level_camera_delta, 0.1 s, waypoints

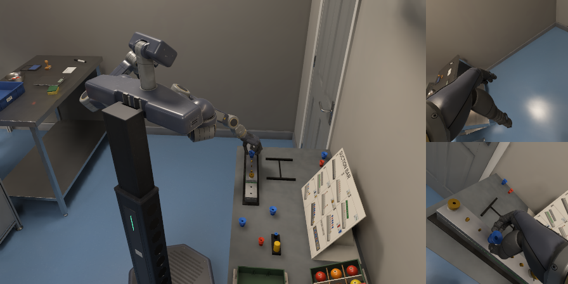R 186 1082 1487, 2 100 -1, 100 -2 5, 28, tips 15 25 124, 25 65 125, 7 69 126, -10 43 56, -22 41 51. L -400 839 1808, 0 100 0, -1 0 -100, 96, tips 15 12 123, 21 -106 124, 4 -106 125, -13 -107 122, -28 -104 102. Base. Camera 2023, -1 56 83, 100 2 0

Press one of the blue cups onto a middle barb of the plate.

R500500500500500501519t500491500i499513500m500508499r500498503l500500503 L501500500 B500500500
